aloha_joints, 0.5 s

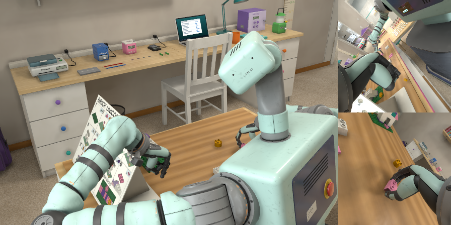R joints -22 68 21 123 78 -57 25, 381 -434 33, 2 0 -100, 99 17 2, 28, tips 13 19 104, 20 60 105, 5 59 105. L joints 70 65 -37 130 138 -87 -1, 349 98 211, -1 -3 -100, 26 97 -3, 0, tips 18 -37 67, 15 -40 105, 5 -37 63. Torso joints 173. Base. Camera -204 643 797, 61 -65 -45, -74 -67 -4
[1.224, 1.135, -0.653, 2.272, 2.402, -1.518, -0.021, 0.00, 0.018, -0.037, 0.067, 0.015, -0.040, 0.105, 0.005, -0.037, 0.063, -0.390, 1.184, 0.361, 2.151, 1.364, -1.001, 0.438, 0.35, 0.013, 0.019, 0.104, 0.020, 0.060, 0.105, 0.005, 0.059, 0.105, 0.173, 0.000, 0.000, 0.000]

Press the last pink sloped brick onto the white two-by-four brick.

[1.226, 1.136, -0.653, 2.272, 2.403, -1.518, -0.020, 0.00, 0.018, -0.038, 0.067, 0.015, -0.040, 0.105, 0.005, -0.037, 0.063, -0.438, 1.242, 0.480, 2.188, 1.463, -1.052, 0.478, 0.16, 0.013, 0.024, 0.104, 0.020, 0.057, 0.104, 0.005, 0.056, 0.104, 0.173, 0.000, 0.000, 0.000]
